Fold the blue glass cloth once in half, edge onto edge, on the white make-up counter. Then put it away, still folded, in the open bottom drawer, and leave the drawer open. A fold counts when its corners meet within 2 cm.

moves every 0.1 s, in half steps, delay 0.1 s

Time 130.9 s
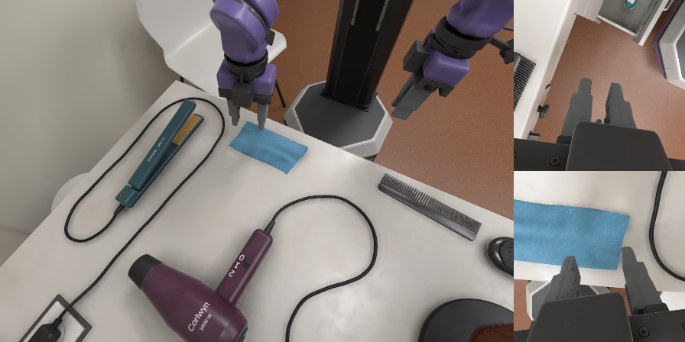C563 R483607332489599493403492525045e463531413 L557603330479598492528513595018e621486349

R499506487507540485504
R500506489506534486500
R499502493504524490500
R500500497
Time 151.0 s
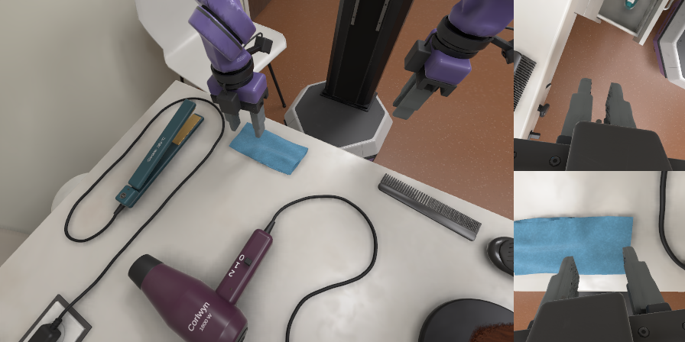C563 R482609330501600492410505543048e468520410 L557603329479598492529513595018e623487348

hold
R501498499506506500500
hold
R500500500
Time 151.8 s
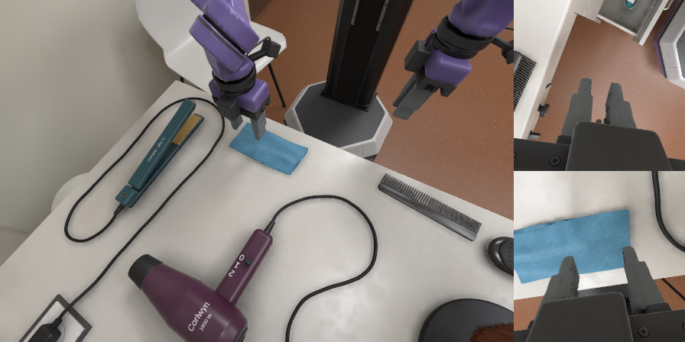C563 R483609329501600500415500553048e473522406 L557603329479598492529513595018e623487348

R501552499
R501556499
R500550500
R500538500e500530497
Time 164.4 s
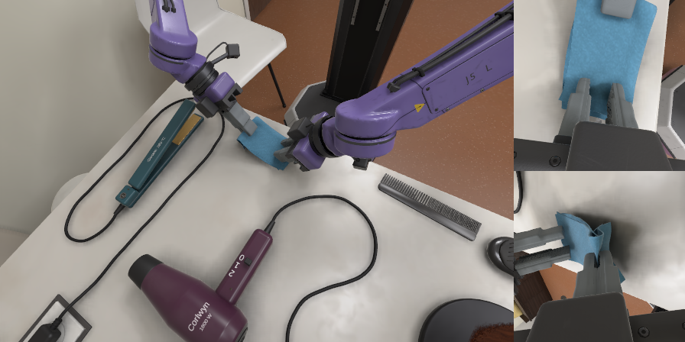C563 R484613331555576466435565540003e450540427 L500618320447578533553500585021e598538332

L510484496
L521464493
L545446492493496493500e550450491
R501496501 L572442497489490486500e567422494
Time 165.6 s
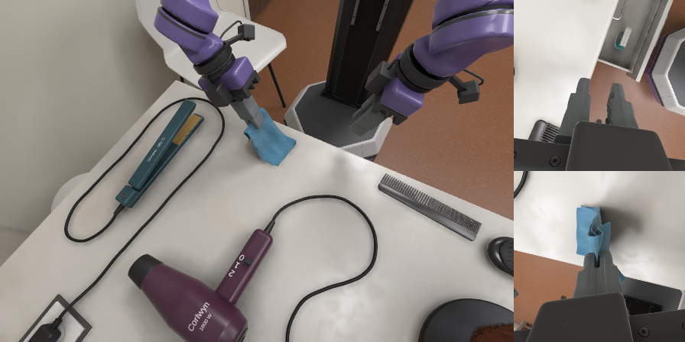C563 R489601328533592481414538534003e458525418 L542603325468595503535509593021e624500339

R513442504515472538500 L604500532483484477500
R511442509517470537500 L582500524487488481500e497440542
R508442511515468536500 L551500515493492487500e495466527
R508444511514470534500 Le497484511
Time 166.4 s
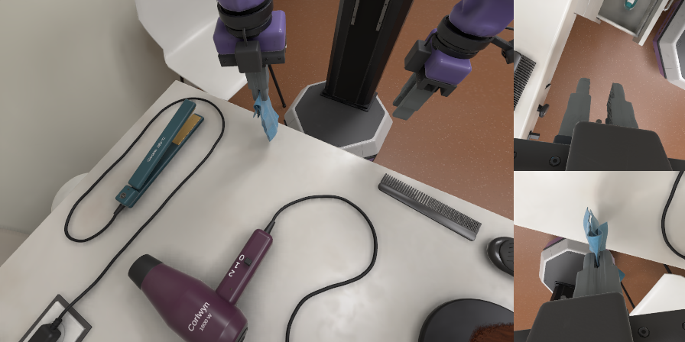C563 R492584331501600500400501508003e471510411 L557603330479597493528513595021e624488347

hold
hold
hold
hold
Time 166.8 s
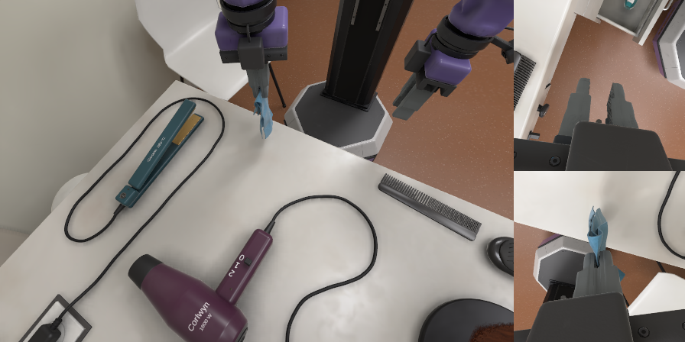C563 R492584331500600500400500507003e472510411 L557603329479598493528513595021e624488347

hold
hold
hold
hold
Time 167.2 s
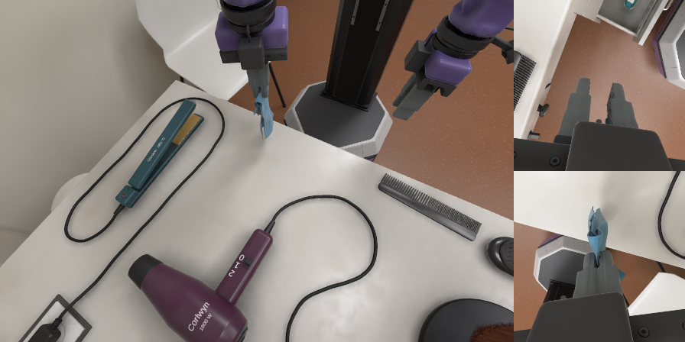C563 R492584331500600500400500507003e472510411 L557603329479598493528513595021e624488347

hold
hold
hold
hold
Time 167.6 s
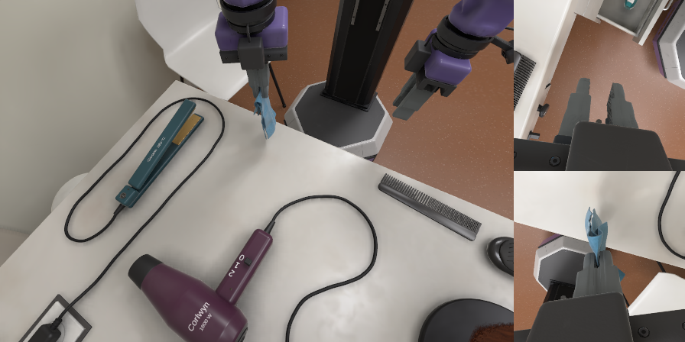C563 R492584331500600500400500507003e472510411 L557603329479598493528513595021e624488347

hold
hold
hold
hold
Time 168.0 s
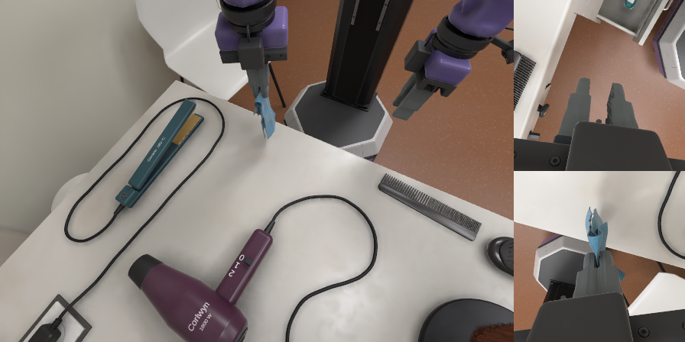C563 R492584331500600500400500507003e472510411 L557603329479598493528513595021e624488347

R494498523500490500500
R485498548500482500500e460488534
R476496582500470500500e436480560
R471496604500462500500e424478580
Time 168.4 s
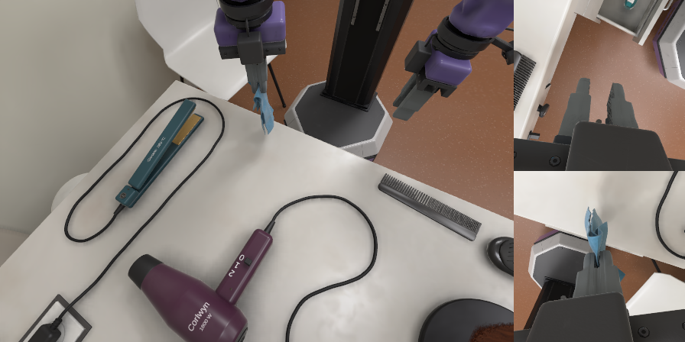C563 R491584336500600500400500501003e469509413 L558603329479598493528513595021e624488347

R468496618500456500500e421480594
R468496624500454500500e425484601
R468500624503454500500e430496602
R468504621503452500500
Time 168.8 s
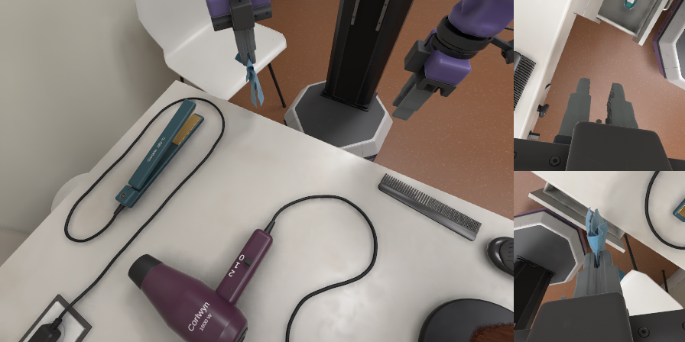C563 R485583357500600499404500474003e453505432 L557603329479598493528513595021e625488347

R469516611503452500500
R471528602503452500500
R474546587503454500500
R477560573501454501500e465546559
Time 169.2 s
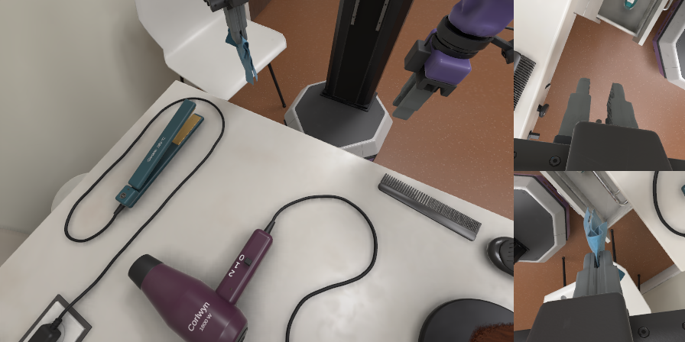C563 R480586373500600499413500451003e446507444 L557603330479598493528513595021e624488347

R481582555501452501500e471556539
R485598539501452501500e477562520
R488612525501454499500
R490614518501458499500
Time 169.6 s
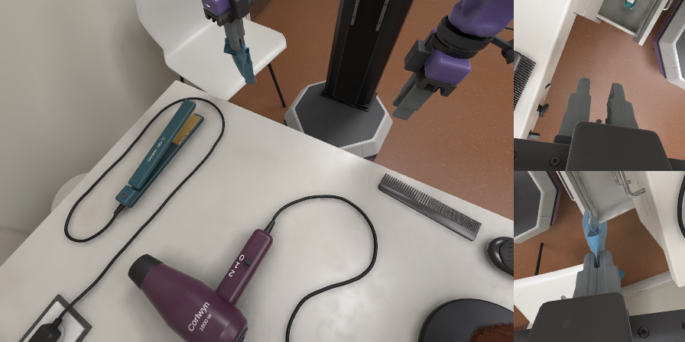C563 R477600382500600500429500429003e441515452 L557603330479598493528513595021e625488347

R491600511500464500500
R493578510499472501500
R496548504499482501500
hold
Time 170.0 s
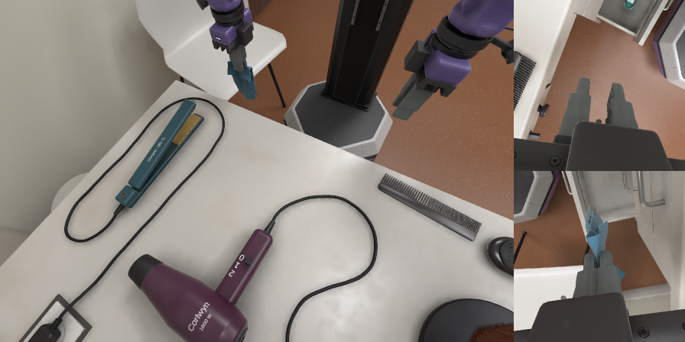C563 R476616384500600501445501416003e440524451 L557603329479598493528513595021e624488347

R500506500
hold
hold
hold
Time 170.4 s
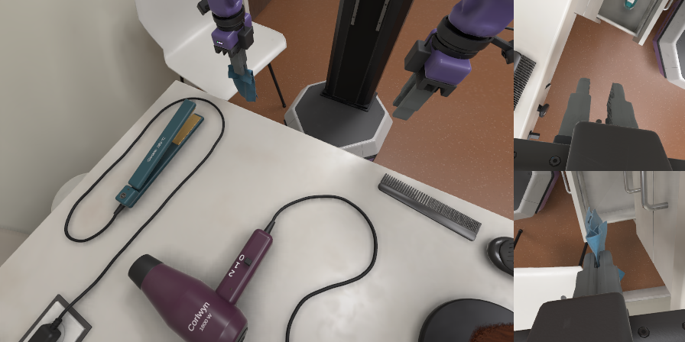C563 R476618384500600500447500415003e440525450 L557603329479598493528513595021e624488347

hold
R500500500
R500504500e497512506 L500506500
R500512500e500520503 L500514500e499512501
R500524500e499528501 L500524500e499524501
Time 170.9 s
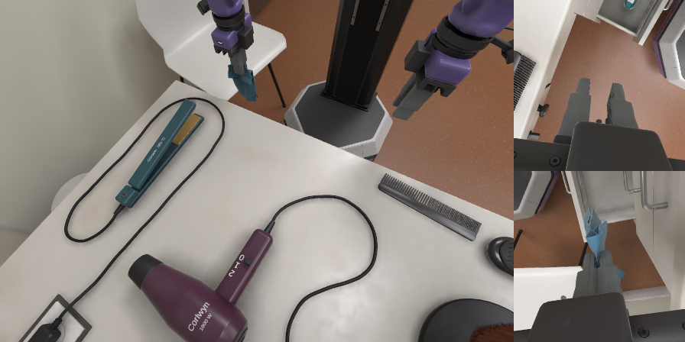C563 R476618384500600500447500415003e440525450 L557603329479598493528513595021e624488347

R500534500e500534500 L500532500e501534501
R500542500e500542500 L500542500e503544500
R500550500e500550500 L500550500e500550500
R500560500e500556497 L500560500e494556497
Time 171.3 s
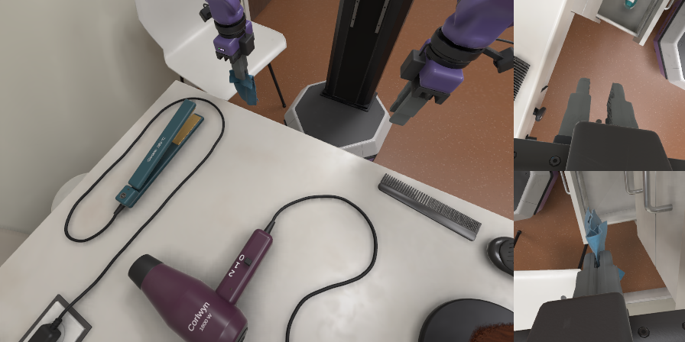C563 R476623384500600500447500415003e440531450 L557608329479598493528513595021e624493347

R500566500e500558497 L500564500e490556496
R500562500e500556497 L500562500e492554497
R500556500e500554500 L500556500e497552500
R500554500e500554500 L500554500e497554500
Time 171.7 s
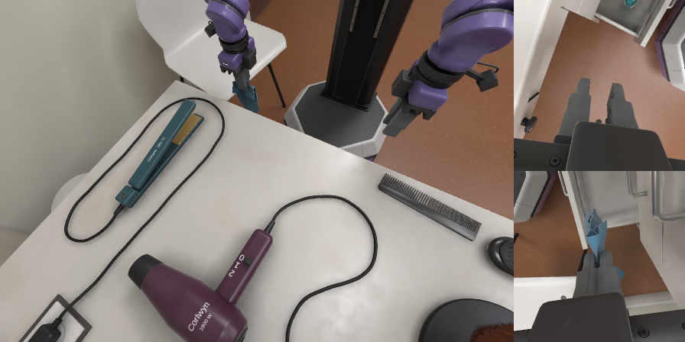C563 R476634384500600500447500415003e440540450 L557618329479598493528513595021e623502347

R500552500e500552500 L500552500e501554501
R500556500e500556500 L500556500e500556500
R500554500e499556501 L500554500e503556500
R500554500e500556500 L500554500e500556500
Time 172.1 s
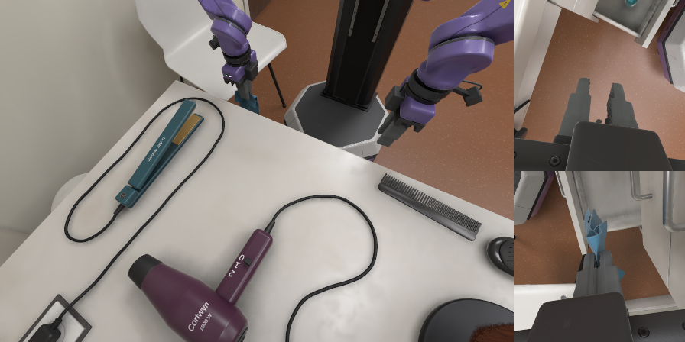C563 R476643384500600500447500415003e440549450 L557628329479598493528513595021e623511347

R500552500e499554501 L500552500e501554501
R500554500e500554500 L500554500e500554500
R500554500e500554500 L500554500e500554500
R500556500e500554500 L500556500e499554499
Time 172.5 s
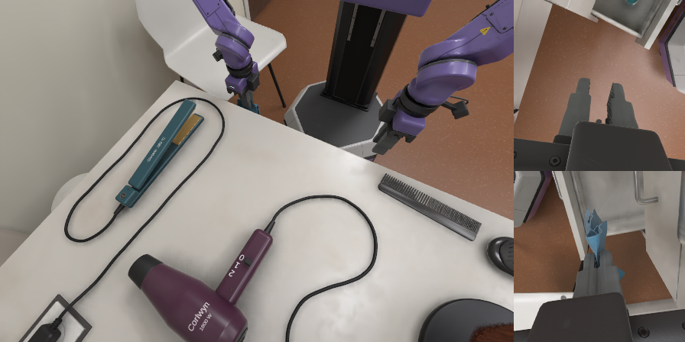C563 R476652384500600500447500415003e440559450 L557637329479598493528513595021e623520347

R500554500e500554500 L500554500e500554500
R500552500e500554500 L500552500e501554501
R500552500e500554500 L500552500e501554501
R500554500e500554500 L501554501e500554500
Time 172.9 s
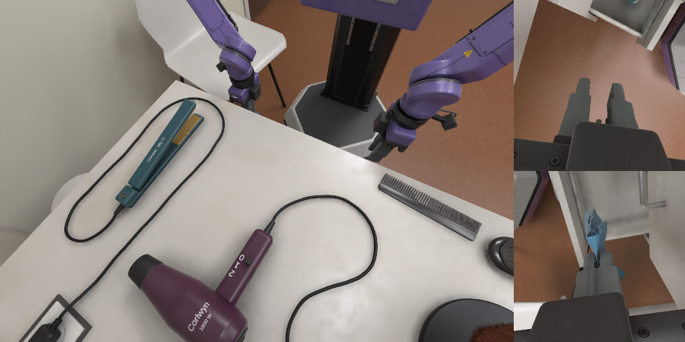C563 R476661384500600500447500415003e440568450 L557646329479598493528513595021e623530347

R500554500e500554500 L501554501e500554500
R500554500e500554500 L500554500e500554500
R500554500e500554500 L500554500e500554500
R501554501e500554500 L500554500e500554500
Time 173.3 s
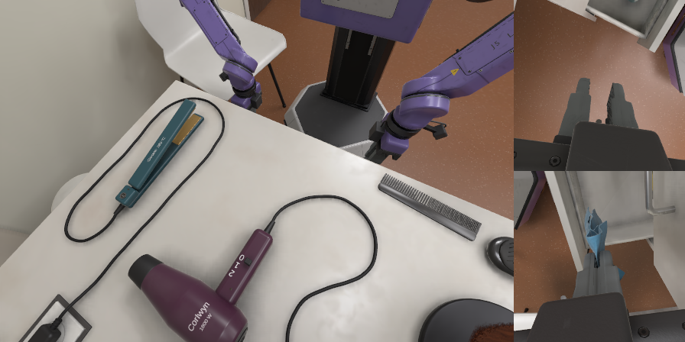C563 R476670384500600500447500415003e440577450 L557655330479598493528513595021e623539347

R501552501e500554500 L500552500e500554500
R500554500e500554500 L500554500e500554500
R500552500e500554500 L500552500e500554500
R500552500e500554500 L500552500e500554500
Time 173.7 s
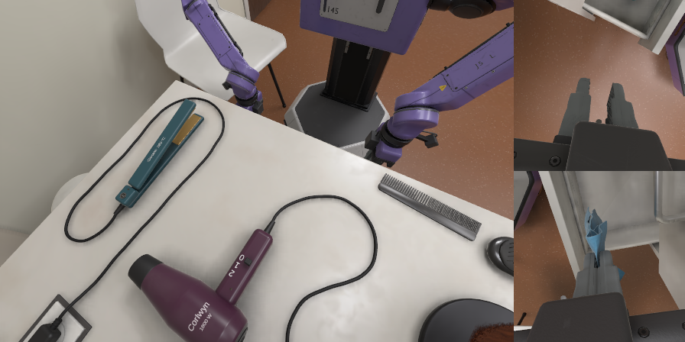C563 R476680384500600500447500415003e440588450 L557665329479598493528513595021e623550347

R500552500e500552500 L500552500e500552500
R500552500e500552500 L500552500e500552500
R500552500e500552500 L500552500e500552500
R500546500e500550503 L500546500e504552501
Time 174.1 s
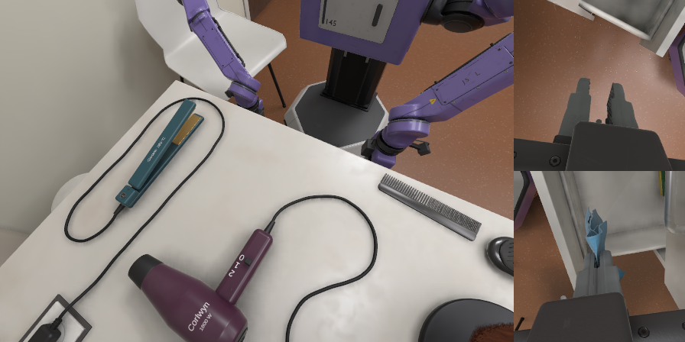C563 R476689384500600500447500415003e440597450 L557674329479598493528513595021e623559347

R500538500e500548506 L500540500e510550504
R500528500e499538504 L500528500e510540504
R500520500 L500520500e506526503
Le500512500
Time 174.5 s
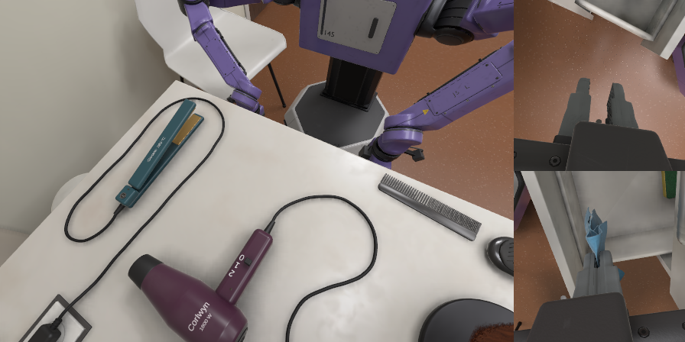C563 R476695384500600500447500415003e440603451 L557680329479598493528513595021e624565347

hold
hold
R501528501
R503556503501500499500
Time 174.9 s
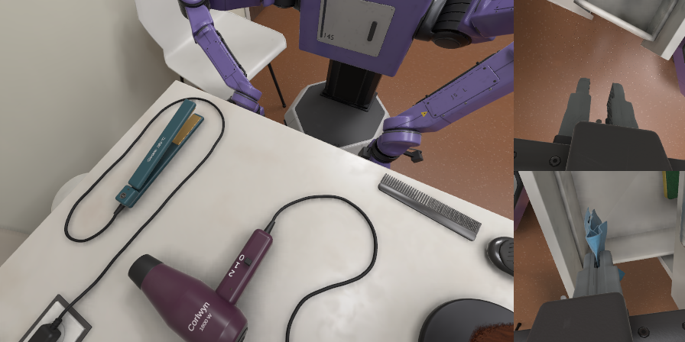C563 R476696384500600500447500415003e439604451 L557681329479598493528513595021e624566347

R504592504
R504612504501500499500e506554466
R503624506501498499500e512566463
R503626506e513570468
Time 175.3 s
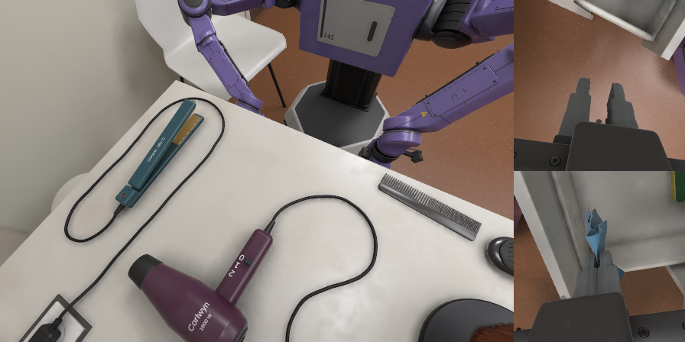C563 R476708385501600501447501415003e440610446 L557681329479598493528513595021e624566347

R503622506501500499500e517568466
R503618503e522568465
R499612496497500500500e523566469
R493604490494500503500e524564473
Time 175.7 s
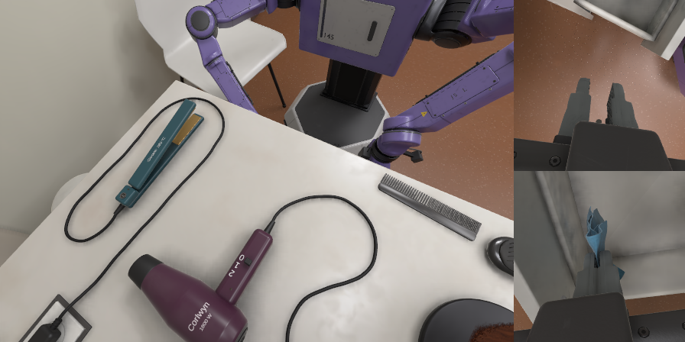C563 R477732386501600503447503415003e444624439 L557681329479598493528513595021e624566347

R487590481490500504500e524556476
R483576474489500506500e523548480
R481564469487500507500e521542485
R479558467486500508500
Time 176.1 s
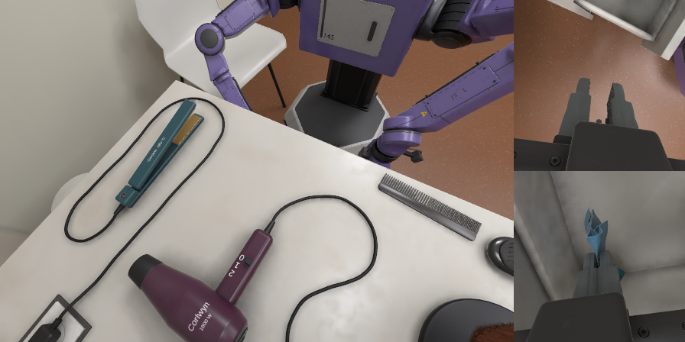C563 R475745383500600499447499415003e447631436 L557681329479598493528513595021e624566347

R481556466486500508500
R479556464487500507500
R479554464489500508500
R476554464490500507500
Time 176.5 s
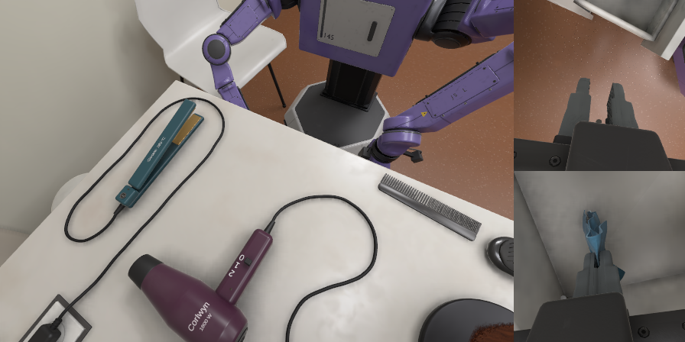C563 R472755378496600492447491416003e451638433 L557681329479598493528513595021e624566347

R478552463489498508500
R475550463487500507500
R478546463487500507500e535542490
R476542464487500507500e535542490
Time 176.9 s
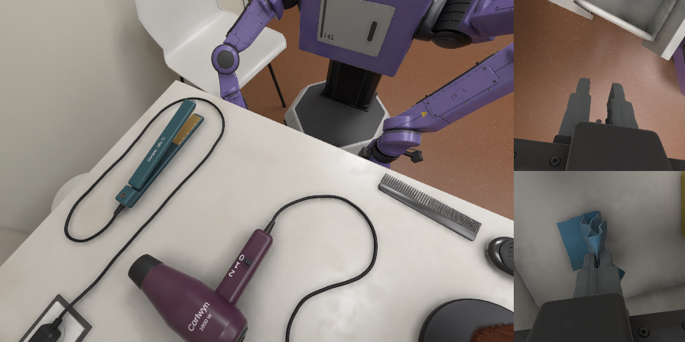C563 R468764372492599487448484416003e457644429 L557681329479598493528513595021e624566347

R478540463489500508500e540542492
R476540464489500508500
R478538466490500507500
R479534467489500506500
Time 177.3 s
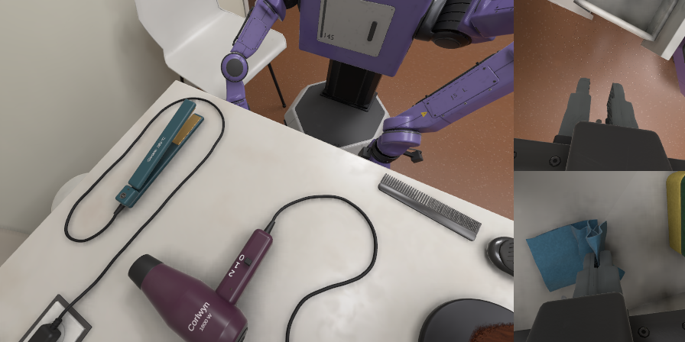C563 R464772366488597481449477417003e464652427 L557681329479598493528513595021e624566347

R486522477
hold
hold
hold
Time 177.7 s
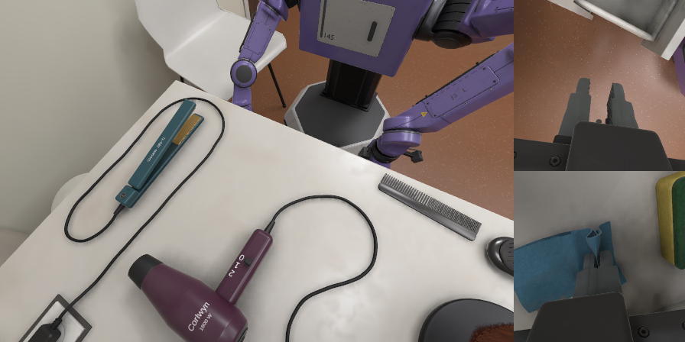C563 R462776362486596476449472419003e470656426 L557681329479598493528513595021e624566347

R499500499
hold
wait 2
R496498496500500500512
R493496490500500500523
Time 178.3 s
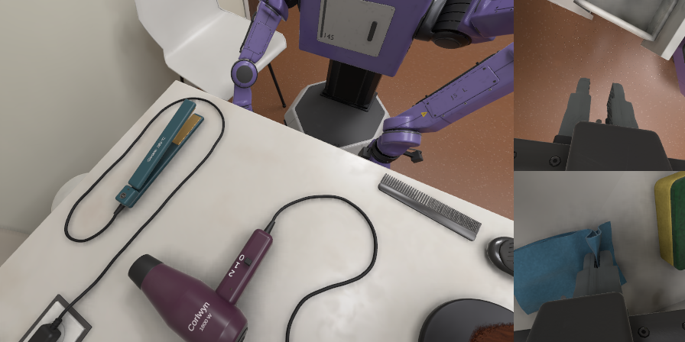C563 R462776362485596476449472419006e470657426 L557681329479598493528513595021e624566347

R492496486
R492496486
R493494490
R496490493499500501500
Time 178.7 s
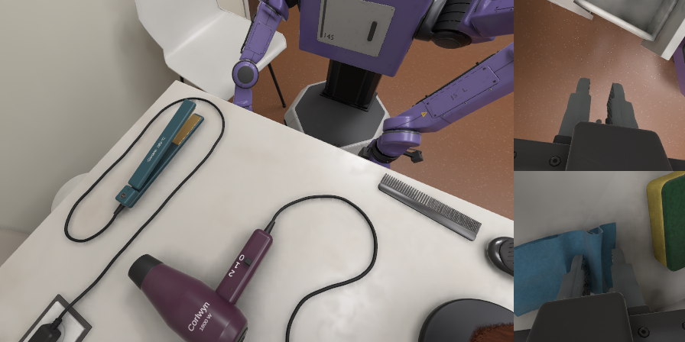C563 R460776360485596476449472419026e471657425 L557681329479598493528513595021e624566347

R496474496496500504500
R493460499491500506500
R490460496489500508500
R489472489486500508500
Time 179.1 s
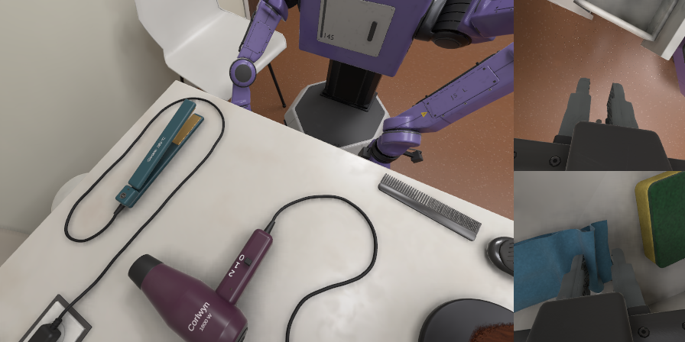C563 R460772359484595474450469419026e468654425 L557681329479598493528513595021e624566347

R492500486489500506500
R494522491
R497538497
R500534500
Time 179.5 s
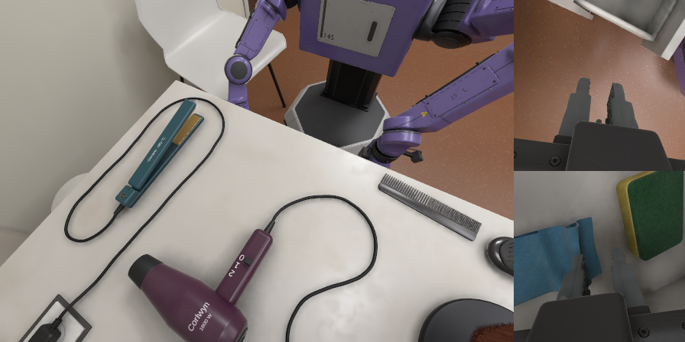C563 R458770357480593468451462421026e466652425 L557681329479598493528513595021e624566347

R503504506503500500500
R510464513507500496500e460466508
R514430523511500494500e429434513
R524412536516500490500e419420523
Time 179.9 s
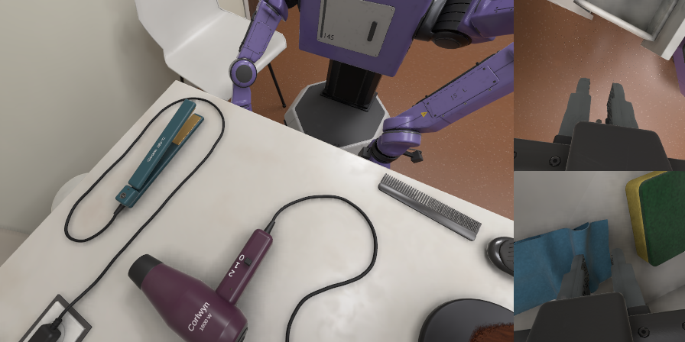C563 R458772358481593469451463421026e468653425 L557681329479598493528513595021e624566347

R535404553517500489500e419414529
R546400567520500486500e425412537
R552398576523500486500e435414539
R551394578523500486500e443416542
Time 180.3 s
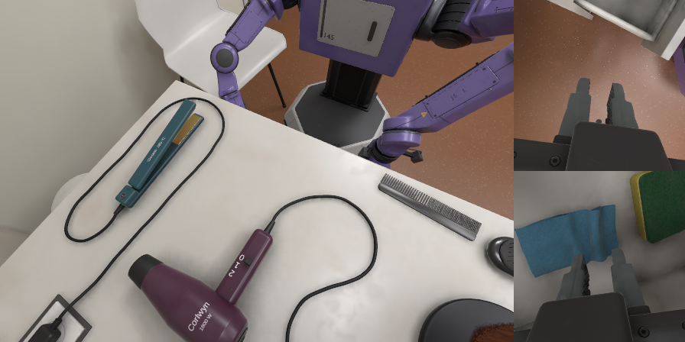C563 R463757365486596477449473418026e454640429 L557681329479598493528513595021e624566347

R546386570521500488500e453416538
R539378557519500487500e459416541
R529370541516500490500e466414539
R521366533513500493500e471420542
